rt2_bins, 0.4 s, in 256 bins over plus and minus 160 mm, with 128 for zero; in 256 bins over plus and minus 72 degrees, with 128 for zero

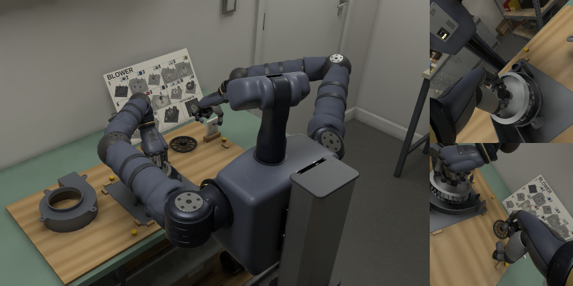R 543 -195 184, 0 0 -100, 83 56 0, 18, tips 17 23 106, 17 70 108, 6 43 74, -10 40 66, -21 39 60. L 527 55 112, -1 0 -100, 99 -14 -1, 21, tips 15 -28 124, 23 -65 125, 6 -64 125, -11 -43 56, -22 -42 50. Base. Camera -537 649 1050, 64 -52 -57, -62 -79 2

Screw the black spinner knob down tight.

0 128 128 128 128 128 128 205 128 128 128 128 128 128 128 128 128 128 128 128 128 128 128 128 129 127 128 128 142 191 129 138 130 128 123 129 128 123 129 128 128 128 128 128 128 128 128 128
